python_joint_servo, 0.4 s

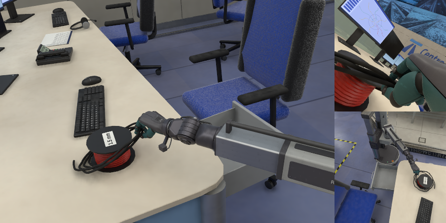R joints 48 92 168 -31 -15 32, 620 -651 851, 38 -55 -74, 42 -61 67, 0, tips 22 44 120, 22 55 121, 6 30 91, -8 26 82, -17 29 64. Torso joints 405. Camera 774 372 1555, -21 -83 -52, -95 31 -9
arm.servo_j([0.834, 1.601, 0.168, -0.542, -0.255, 0.557])
arm.gripper.move(0.000)
arm.move_thumb(0.022, 0.044, 0.120)
arm.move_index(0.022, 0.055, 0.121)
arm.move_middle(0.006, 0.030, 0.091)
arm.move_ring(-0.008, 0.026, 0.082)
arm.move_little(-0.017, 0.029, 0.064)
torso.move(0.405)

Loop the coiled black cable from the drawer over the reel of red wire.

arm.servo_j([0.834, 1.555, 0.161, -0.649, -0.219, 0.668])
arm.move_thumb(0.023, 0.057, 0.113)
arm.move_index(0.021, 0.047, 0.117)
arm.move_middle(0.006, 0.031, 0.092)
arm.move_little(-0.016, 0.029, 0.064)
